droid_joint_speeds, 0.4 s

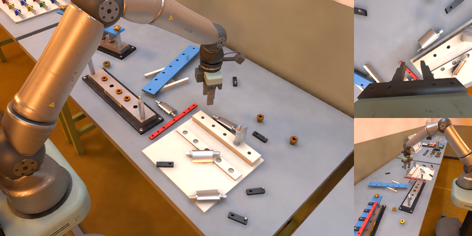R joints 5 37 -2 90 1 53 24, 608 -59 90, 0 0 -100, -51 -86 0, 40. Torso joints 530. Camera 24 -570 782, 46 52 -72, 75 -66 -1

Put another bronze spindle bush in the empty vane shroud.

[0.27, 0.45, -0.01, -0.88, 0.02, 0.44, -0.29, 0.64, 0.000]
